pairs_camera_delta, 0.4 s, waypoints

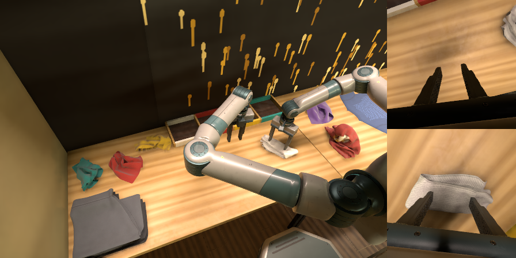R 478 80 1364, 2 68 73, -74 -49 47, 85. L 198 43 1166, 1 68 73, 98 -15 13, 45. Base. Camera 1097, -1 -68 -73

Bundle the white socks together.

R: position x=+0 y=+11 z=+12 rotation rx=+0.0 ry=-0.1 rz=-0.1 | L: position x=+0 y=+0 z=+0 | base forward=+0 left=+0 turn_left=+0.0
